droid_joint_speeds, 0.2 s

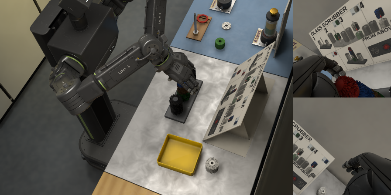R joints 135 33 -104 87 97 -81 53, 554 -132 435, 0 0 -100, 100 0 0, 81, tips 13 -10 103, 18 89 104, 3 90 105, -11 90 102, -24 88 86. L joints 138 10 -127 116 93 -69 123, 463 41 223, 0 0 -100, -88 -48 0, 52, tips 12 -7 105, 20 -71 106, 6 -71 106, -8 -34 55, -18 -33 50. Torso joints 741. Base. Camera 889 -799 1555, -32 43 -84, 90 42 -13

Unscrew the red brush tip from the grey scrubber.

[0.00, 0.00, 0.00, -0.01, 0.00, 0.00, 0.00, 0.00, 0.000, 0.000, 0.000, 0.000, 0.000, 0.000, 0.000, 0.000, 0.000, 0.000, 0.000, 0.000, 0.000, 0.000, 0.000, -0.03, 0.61, -0.07, 0.35, -0.73, 0.87, -1.37, 0.35, 0.000, 0.000, 0.000, 0.000, 0.000, 0.000, 0.000, 0.000, 0.000, 0.000, 0.000, 0.000, 0.000, 0.000, 0.000, -0.001, 0.000, 0.000, 0.00]
